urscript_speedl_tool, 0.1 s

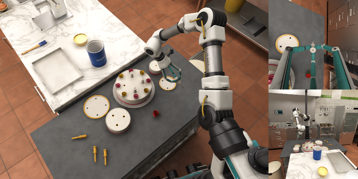R 232 1093 723, 55 81 -19, 15 -32 -94, 12, tips 0 -13 199, 10 5 198, -11 6 199. Base. Camera 1258, -3 86 51, 100 3 0

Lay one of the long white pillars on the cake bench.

speedl(in_tool([0.065, -0.028, 0.221, -0.21, 0.27, 0.19]), a=5)
rq_move(255)
set_thumb([0.000, 0.000, 0.000])
set_index([0.000, 0.000, 0.000])
set_middle([0.000, 0.000, 0.000])
set_base([0.000, 0.000, 0.00])
